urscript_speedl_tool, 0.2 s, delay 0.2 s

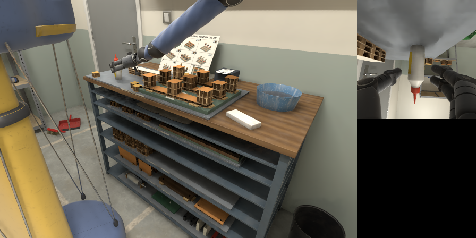R -358 294 1251, -70 40 60, -65 0 -76, 70, tips 0 -47 176, 15 45 178, -15 46 178. Base. Camera 1267, 0 46 89, 100 -1 0

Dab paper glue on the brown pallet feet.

speedl(in_tool([-0.002, 0.005, 0.025, 0.00, 0.00, 0.00]), a=5)
rq_move(137)
set_thumb([0.000, 0.000, 0.000])
set_index([0.000, 0.000, 0.000])
set_middle([0.000, 0.000, 0.000])
set_base([0.000, 0.000, 0.00])
